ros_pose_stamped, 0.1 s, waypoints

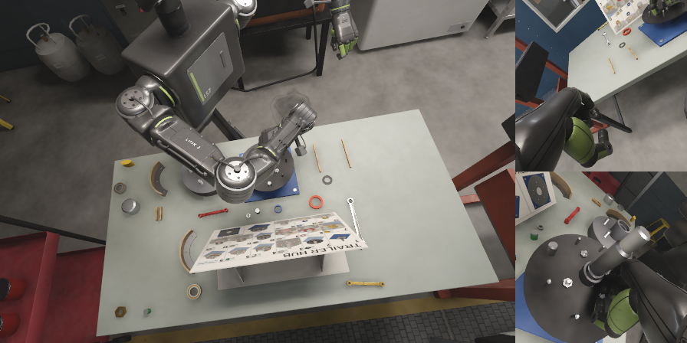R 308 -32 921, 2 -1 -100, -79 -62 -1, 2, tips 18 34 105, 18 59 106, 6 43 73, -10 40 66, -21 39 59. L 318 404 1014, 1 1 -100, -76 65 0, 8, tips 18 -30 106, 18 -63 108, 7 -43 74, -10 -40 66, -22 -39 60. Base. Camera 580 -362 1761, -31 27 -91, 83 55 -11
right_pose: {position: {x: 0.3081, y: -0.0324, z: 0.9209}, orientation: {x: -0.900, y: 0.437, z: -0.011, w: 0.002}}
right_gripper: {position: 0.0022}
right_thumb: {thumb_x: 0.0176, thumb_y: 0.0340, thumb_z: 0.1051}
right_index: {index_x: 0.0185, index_y: 0.0593, index_z: 0.1057}
right_middle: {middle_x: 0.0062, middle_y: 0.0432, middle_z: 0.0733}
right_ring: {ring_x: -0.0099, ring_y: 0.0401, ring_z: 0.0655}
right_little: {little_x: -0.0211, little_y: 0.0394, little_z: 0.0587}
left_pose: {position: {x: 0.3183, y: 0.4037, z: 1.0142}, orientation: {x: -0.420, y: 0.908, z: 0.002, w: 0.004}}
left_gripper: {position: 0.0077}
left_thumb: {thumb_x: 0.0177, thumb_y: -0.0305, thumb_z: 0.1064}
left_index: {index_x: 0.0177, index_y: -0.0633, index_z: 0.1079}
left_middle: {middle_x: 0.0066, middle_y: -0.0432, middle_z: 0.0737}
left_ring: {ring_x: -0.0098, ring_y: -0.0398, ring_z: 0.0664}
left_little: {little_x: -0.0216, little_y: -0.0389, little_z: 0.0598}
base: {forward: 0.0000, left: 0.0000, turn_left: 0.000}

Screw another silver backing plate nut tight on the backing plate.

right_pose: {position: {x: 0.3071, y: -0.0337, z: 0.9206}, orientation: {x: -0.838, y: 0.545, z: -0.010, w: 0.000}}
right_gripper: {position: 0.0000}
right_thumb: {thumb_x: 0.0187, thumb_y: 0.0416, thumb_z: 0.1022}
right_index: {index_x: 0.0194, index_y: 0.0541, index_z: 0.1033}
right_middle: {middle_x: 0.0065, middle_y: 0.0432, middle_z: 0.0709}
right_ring: {ring_x: -0.0099, ring_y: 0.0401, ring_z: 0.0628}
right_little: {little_x: -0.0210, little_y: 0.0393, little_z: 0.0573}
left_pose: {position: {x: 0.3188, y: 0.4027, z: 1.0150}, orientation: {x: -0.419, y: 0.908, z: 0.001, w: 0.002}}
left_gripper: {position: 0.0074}
left_thumb: {thumb_x: 0.0177, thumb_y: -0.0316, thumb_z: 0.1059}
left_index: {index_x: 0.0181, index_y: -0.0625, index_z: 0.1074}
left_middle: {middle_x: 0.0066, middle_y: -0.0432, middle_z: 0.0738}
left_ring: {ring_x: -0.0100, ring_y: -0.0399, ring_z: 0.0662}
left_little: {little_x: -0.0214, little_y: -0.0389, little_z: 0.0585}
